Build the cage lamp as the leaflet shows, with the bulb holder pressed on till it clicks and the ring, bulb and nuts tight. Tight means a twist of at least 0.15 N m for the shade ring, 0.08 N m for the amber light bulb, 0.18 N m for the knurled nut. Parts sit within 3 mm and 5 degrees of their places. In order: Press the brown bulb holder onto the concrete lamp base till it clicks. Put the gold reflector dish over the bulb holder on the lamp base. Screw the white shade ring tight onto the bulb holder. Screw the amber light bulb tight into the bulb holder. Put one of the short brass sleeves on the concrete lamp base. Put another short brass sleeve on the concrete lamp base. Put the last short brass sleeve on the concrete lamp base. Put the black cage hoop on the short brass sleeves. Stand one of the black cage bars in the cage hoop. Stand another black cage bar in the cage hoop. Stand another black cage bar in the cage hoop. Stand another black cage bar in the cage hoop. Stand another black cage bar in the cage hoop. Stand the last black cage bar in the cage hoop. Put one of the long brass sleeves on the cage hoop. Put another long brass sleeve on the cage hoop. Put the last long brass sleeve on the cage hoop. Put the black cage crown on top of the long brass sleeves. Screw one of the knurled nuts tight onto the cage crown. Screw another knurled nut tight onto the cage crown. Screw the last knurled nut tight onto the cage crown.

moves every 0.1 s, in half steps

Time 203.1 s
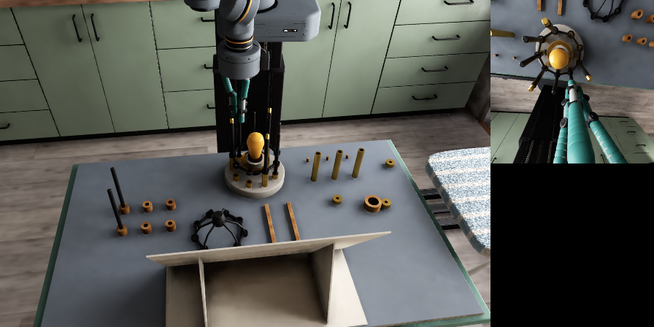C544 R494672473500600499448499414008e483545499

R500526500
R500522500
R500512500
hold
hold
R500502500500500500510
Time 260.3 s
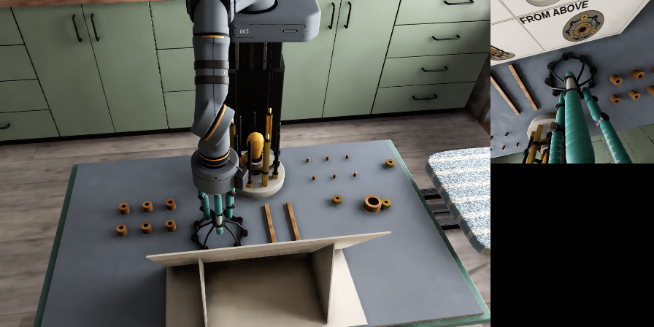C544 R482703412500600499420500440044e480588455

hold
hold
hold
hold
hold
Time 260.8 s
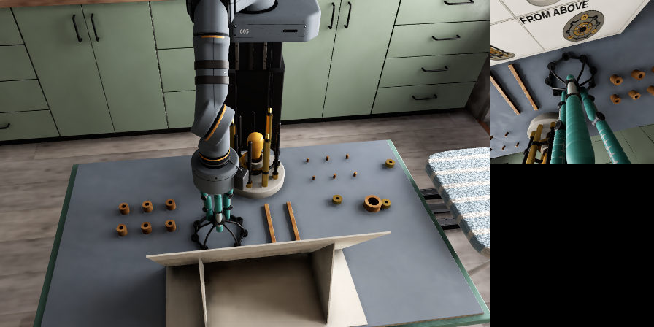C544 R482703412500600499420500440031e480588455

R500500500500500500492
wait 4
R500488500
R500472500
R500448500
R500432500
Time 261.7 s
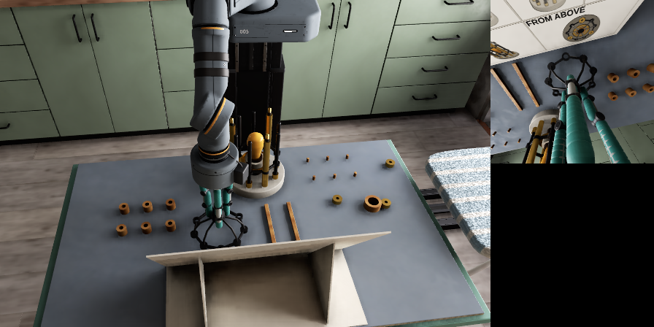C544 R482697412500600499420500440031e480583456

R500442500
R500462502
R500482500
hold
hold
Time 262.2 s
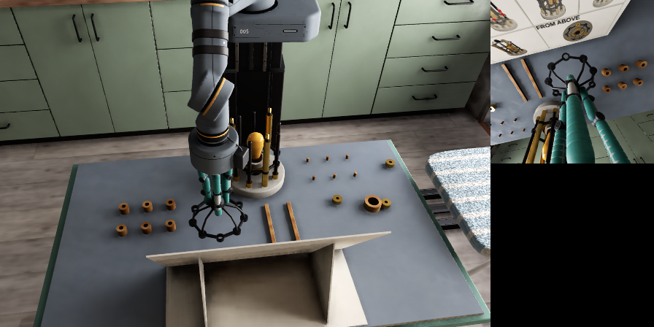C544 R482688412500600499420500440031e480577459

hold
R500488500
R500472502
R500448502
R500426502
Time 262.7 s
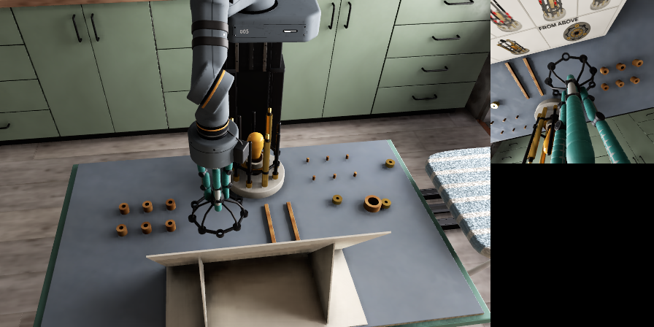C544 R482684412500600499420500440031e480573461

R504410509502498502500
R508404519502496502500
R518410535500494500500
R524418552500490500500
R532432569502488500500
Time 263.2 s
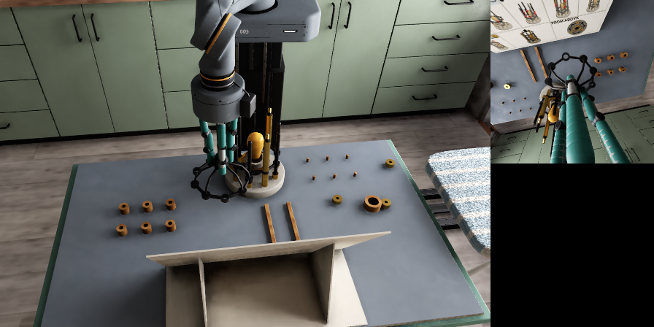C544 R485661418500600498423499437031e482556473

R536446578504486499500
R540458583502486500500
R543464587502484500500
R543466591504484499500
R541466589504484501500
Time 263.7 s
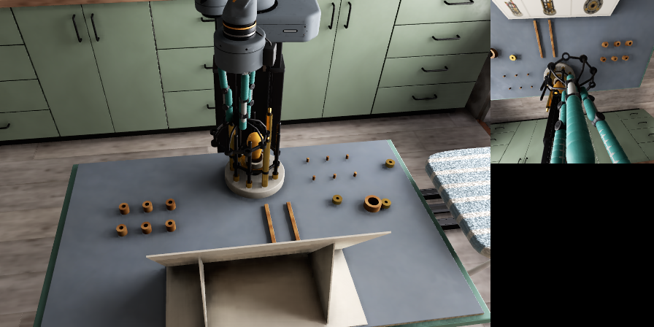C544 R496646442500600498433499426031e484542493

R541470587504484501500
R540480583504486499500
R532508567502490500500
R521534545502492500500
R511538522e502510491
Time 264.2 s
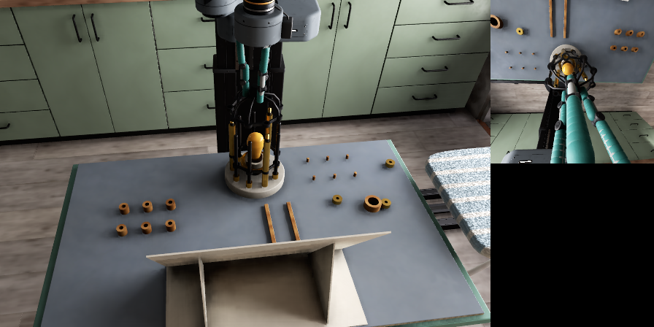C544 R504644461500600498441498419031e486537506

R504530507
hold
R500502502
hold
hold
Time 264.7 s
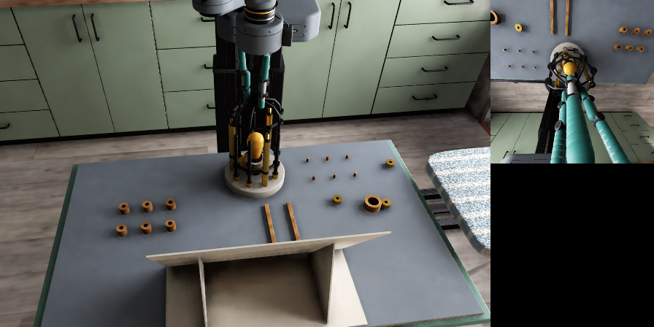C544 R505650463500600499442499418031e486538504

hold
hold
R500508498
R500518498500500498500
R500526498
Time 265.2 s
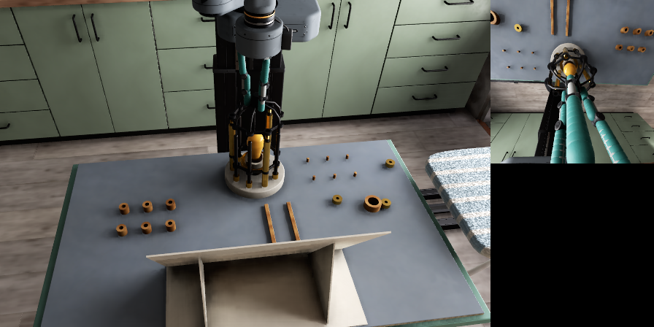C544 R505652462501600499442500418031e486539503

R500526500
R500524500
R500522502
hold
R500502500
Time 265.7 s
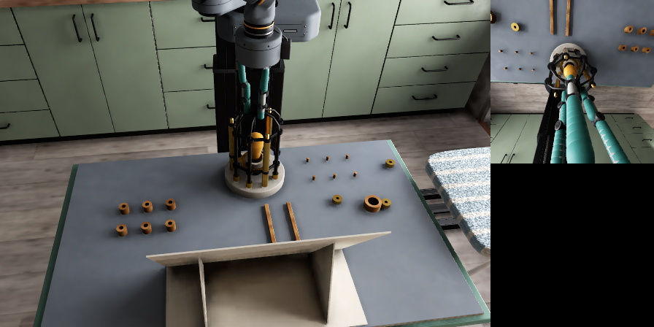C544 R505657462501600499442500418031e487540500

hold
hold
R500502500500500500515
R500502500500500500510
hold
hold
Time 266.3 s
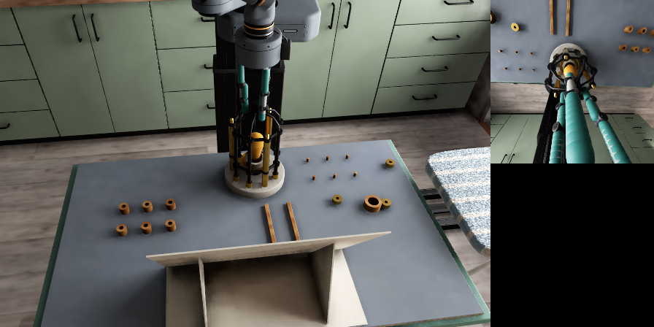C544 R505658462501600499442500418041e487541499

R500500500
hold
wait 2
R500488500
R500470500
R500446498
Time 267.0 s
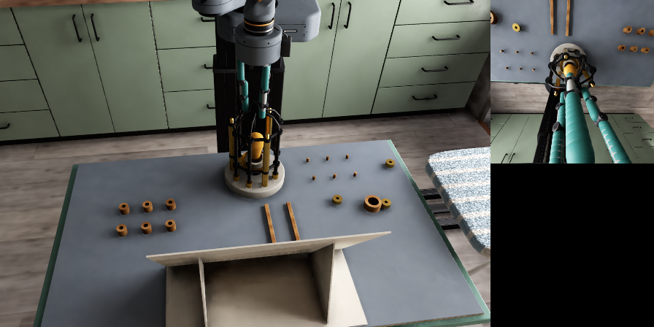C544 R505655462501600499442500418041e487539501

R503428497500498500500
R515430494500494500500
R528450489500492502503
R548492479500486502500
R565532469500480502500
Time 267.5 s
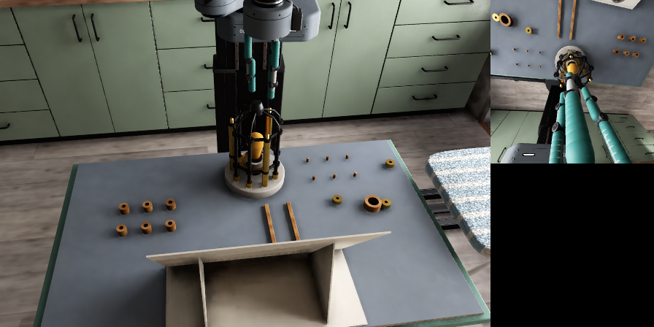C544 R511641460501600498448499415044e487537506

R574558466500476500495
R576566466500474500500
R577566468500476500500
R577566468500476498500
R576568466498476498500
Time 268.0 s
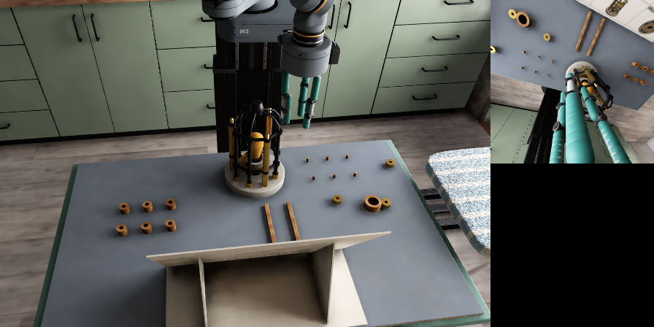C544 R531658451500600500468500405039e505546488

R576568466498476498500
R576568466498476498500
R576568466498474498500
R572572467498476498500
R567578470498478498500
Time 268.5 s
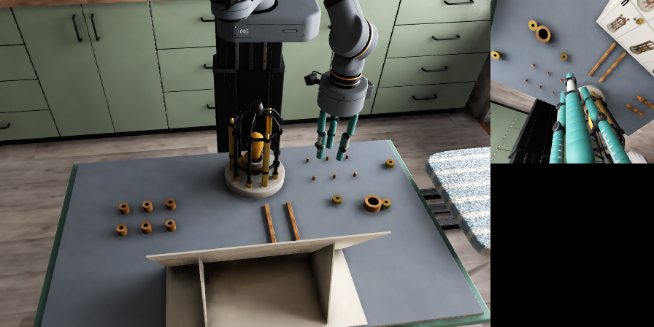C544 R552677443500600500491500400039e525562475

R552588478498484498500
R535596484498490498500
R516596490498494498500
R505588497
R500564500
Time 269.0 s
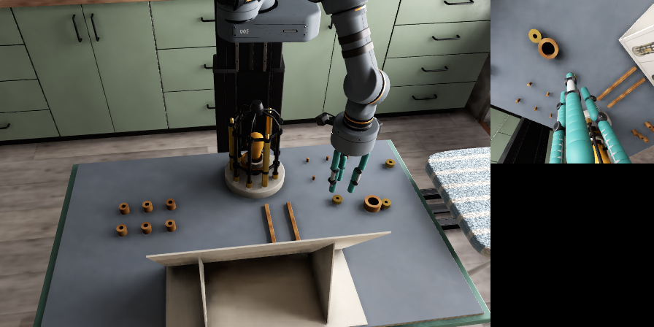C544 R560701439499600500500500400039e536581467

R500538500
R500518500
R500506500500500498500
hold
hold
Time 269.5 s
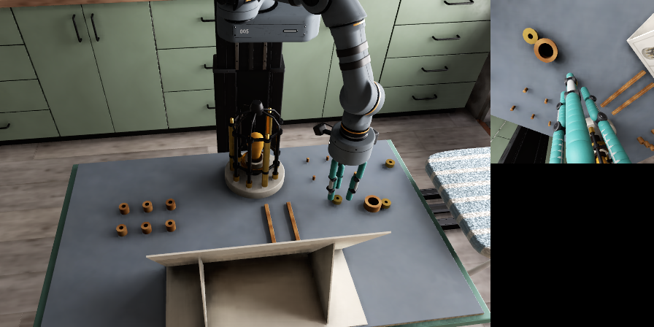C544 R560707439500600500500500400039e537585466

hold
R500506500
R500512498e496512501
R500522498
R498528500
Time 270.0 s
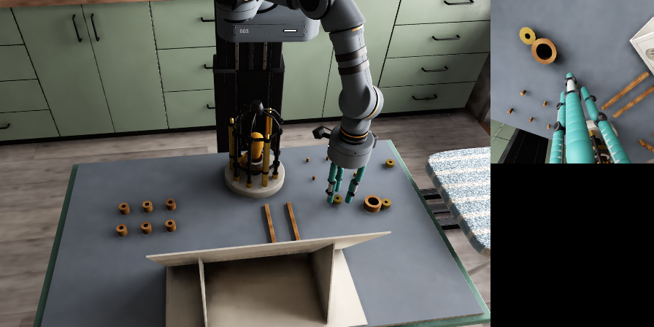C544 R560710439500600500500500400039e536588466

R500524500
R500514500
R500506500
R500502500
hold
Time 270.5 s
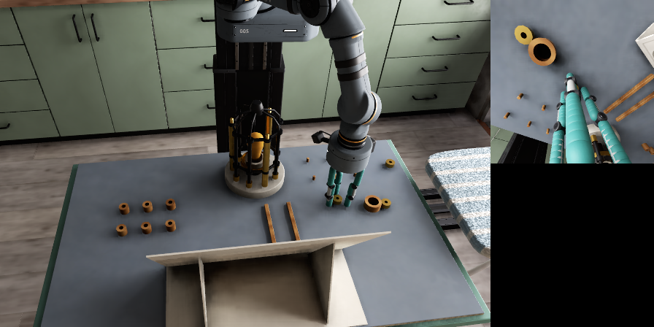C544 R560713439500600500500500400039e537591465

R500500500500500500480
hold
hold
hold
hold
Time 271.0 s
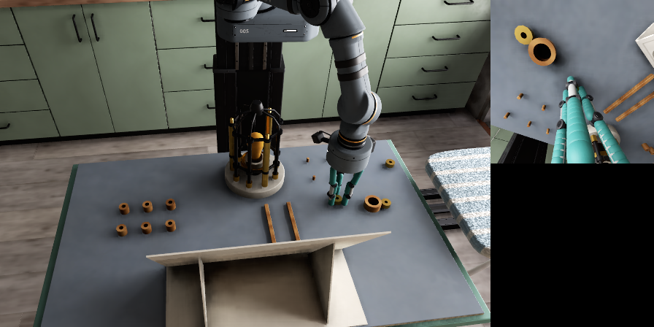C544 R560713439500600500500500400024e537591465

hold
R500500500500500500494
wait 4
R500488500
R500472500
R500448500
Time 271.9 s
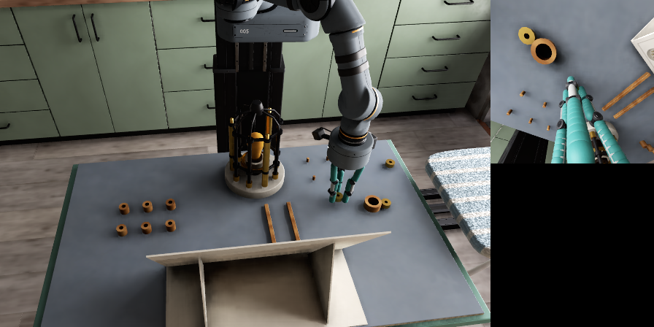C544 R560709439501600499500499400023e537588466

R500434500
R500444500
R500464500
R500484500
R500494500
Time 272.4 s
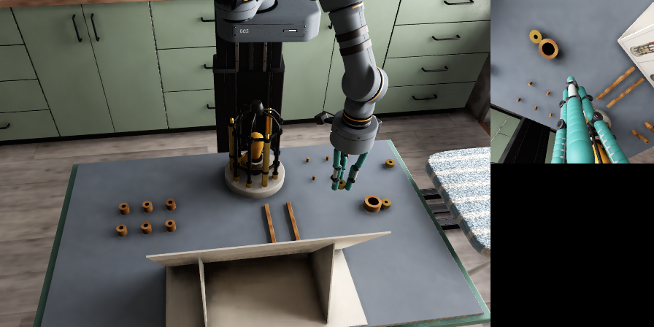C544 R560698439500600500500500400023e534579468

hold
hold
R500486500
R500470500
R500442500
R500418500
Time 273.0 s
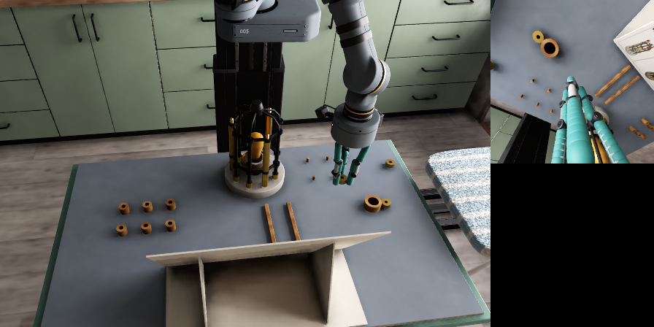C544 R560691439501600499500499400023e533574470

R496400501500498502500
R489394505500494502500
R472398511502484502500
R453406517502476502500
R432422524502466500500
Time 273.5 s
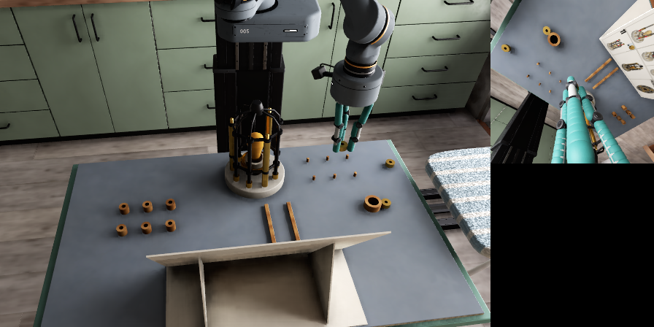C544 R554664441501600499511499401023e523556479

R417438531502458502500
R408452536502452502500
R402460537500448502500
R400464537502448502500
R399466535502448502500
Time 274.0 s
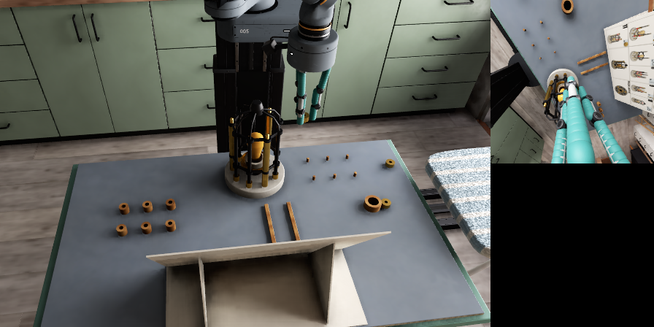C544 R529651450501600499553498415023e502543491

R401466535502448502500
R402466537500448502500
R400468537500448502500
R400474537502448502500
R405502534503450503500
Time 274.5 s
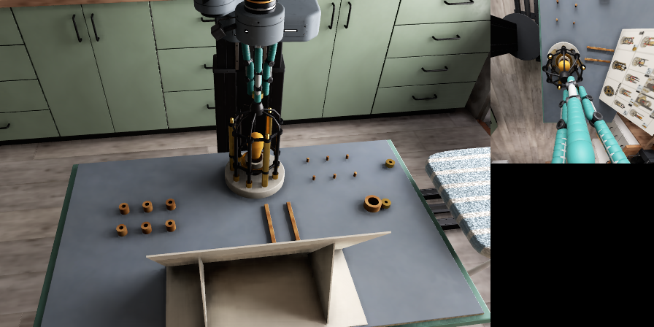C544 R505642458501600498584498446023e483537506

R416534529501456504500
R445564519500470502500
R472576511500484500500e490524467
R491564504
R497540503
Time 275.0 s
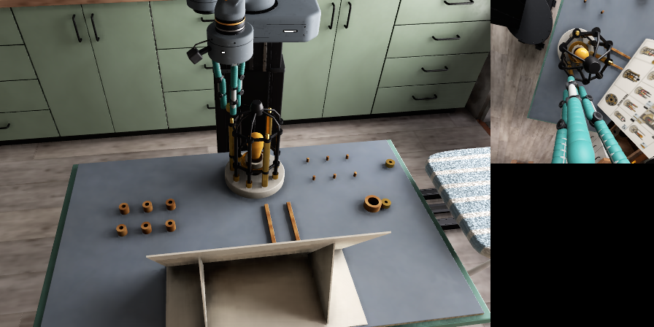C544 R489657464500600500596500472023e478540503

R500516500
R500504500500500500500
R500500500
hold
hold
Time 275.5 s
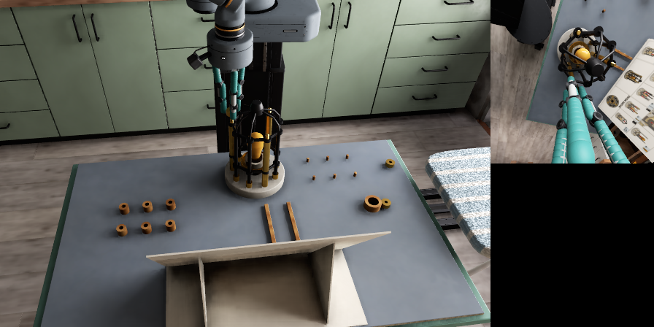C544 R489659464500600499596500472023e479541501

hold
R500504500
R502510502
R502516502
R500518500
R498516500
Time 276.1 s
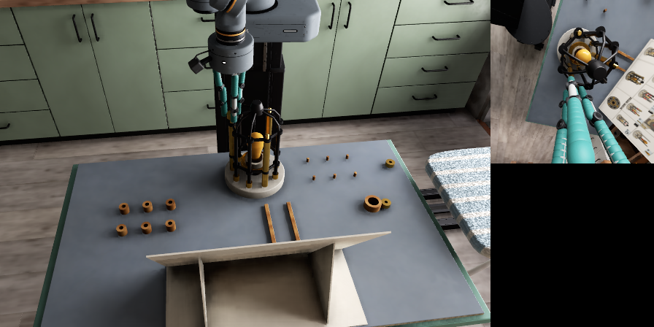C544 R489662464500600500596500472023e479542499

R498514498
hold
hold
R500502498500548500500
R500502498500596500500
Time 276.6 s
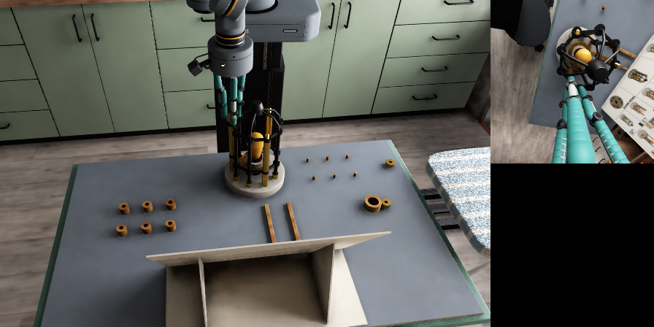C544 R489664464500600500591500459023e480543498

R500502498500614500500
R500502498500614500500
R500502498500616500500
R498502500500616500500
R498502500500616500500
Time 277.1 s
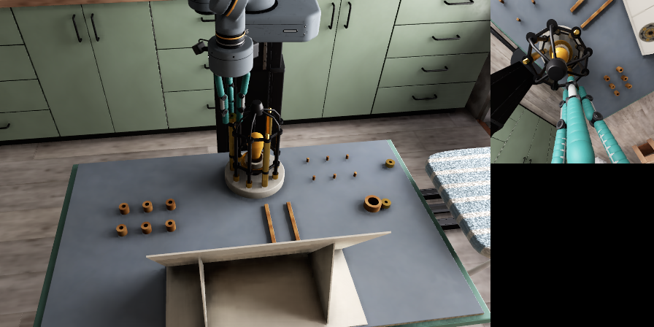C544 R489664464500600499508499400023e480542497

R500502500500616500500
R500502500500616500500
R500502500500616500500
R500502500500616500500
R500502500500616500500e498502500
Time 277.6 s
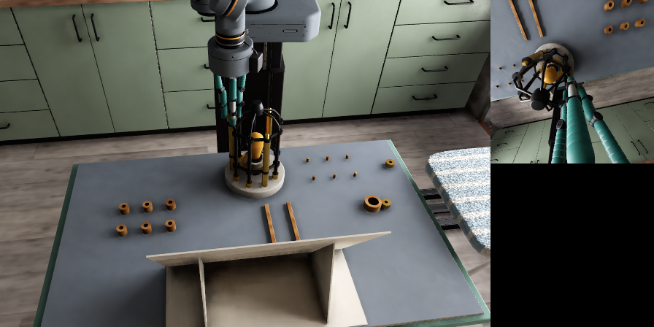C544 R489664463500600499416500446023e481541496

R500502500500616500500
R500502500500616498500
R500502500500616498500
R502502500500616500500
R502502500500616500500
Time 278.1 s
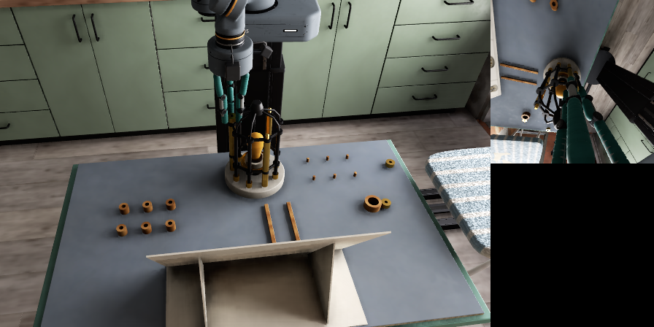C544 R489664464500600499413500550023e482541496

R502502500500614498500
R502502500500614500500
R502502500500616500500
R502502500500616500500
R502502500500614500500
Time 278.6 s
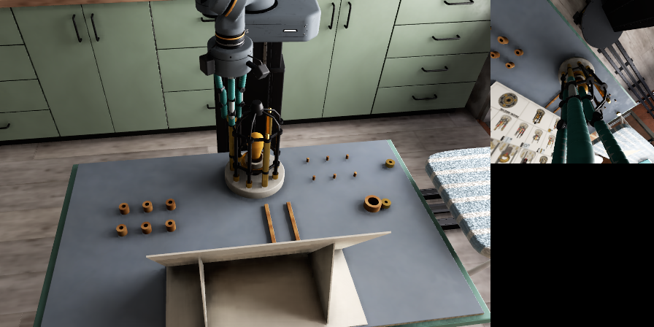C544 R489664464500600499503501600023e483540495

R502502500500614500500
R502502500500616500500
R502502498500616500500
R502502498500608500500
R502502498500566500500
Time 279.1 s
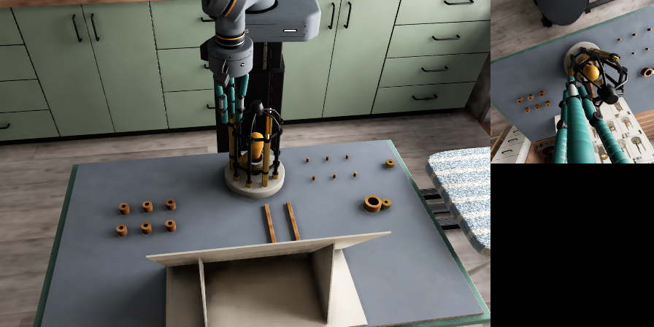C544 R489664464500600500584500554023e485539493

R502502498500524500500
hold
hold
R502502498500498500514
R502502498500498500507
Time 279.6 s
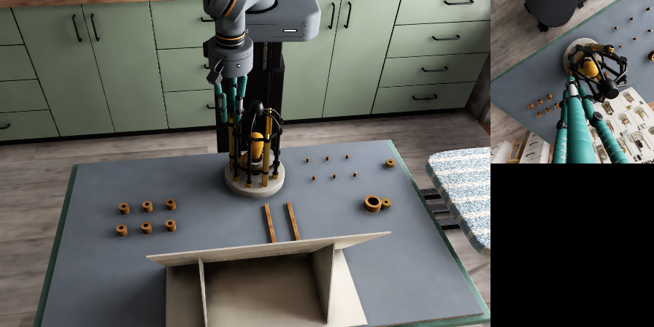C544 R489664464500600500593500536024e486539493

hold
hold
hold
hold
hold
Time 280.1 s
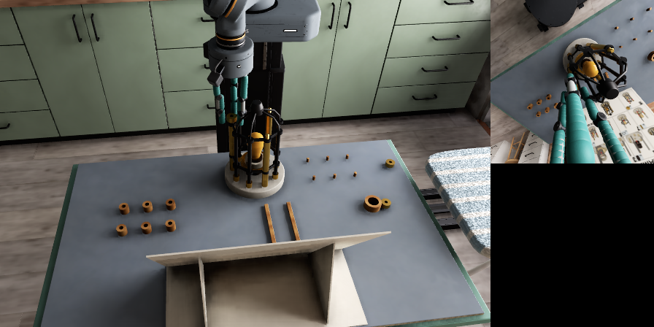C544 R489664463500600500593500537037e486539493

hold
R498500500500492500500
R498498500500452500500
R500498500500410500500
R500498500500390500500e486504511
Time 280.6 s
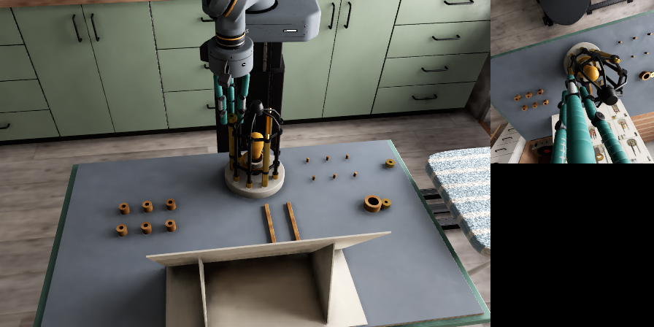C544 R489664463500600500575500566031e485539493

R500500502500386500500
R498500502500386498500
R500500500500386498500
R502500498500386500500
R500500500500386500500
